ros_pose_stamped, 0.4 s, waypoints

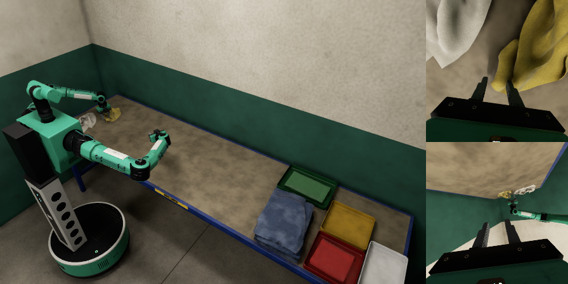R 532 -334 233, 38 87 -31, -92 39 -1, 36. L 650 343 37, 0 0 -100, 97 -24 -1, 43. Base. Camera -601 -1577 1470, 65 43 -63, 55 -84 0
right_pose: {position: {x: 0.5318, y: -0.3340, z: 0.2328}, orientation: {x: -0.446, y: 0.674, z: 0.322, w: 0.492}}
right_gripper: {position: 0.0359}
left_pose: {position: {x: 0.6501, y: 0.3430, z: 0.0367}, orientation: {x: -0.789, y: -0.615, z: 0.001, w: 0.003}}
left_gripper: {position: 0.0429}
base: {forward: 0.0000, left: 0.0000, turn_left: 0.000}

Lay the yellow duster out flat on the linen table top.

right_pose: {position: {x: 0.5318, y: -0.3339, z: 0.2330}, orientation: {x: -0.446, y: 0.674, z: 0.322, w: 0.492}}
left_pose: {position: {x: 0.6500, y: 0.3425, z: 0.0158}, orientation: {x: -0.788, y: -0.616, z: 0.000, w: 0.003}}
base: {forward: 0.0000, left: 0.0001, turn_left: 0.000}
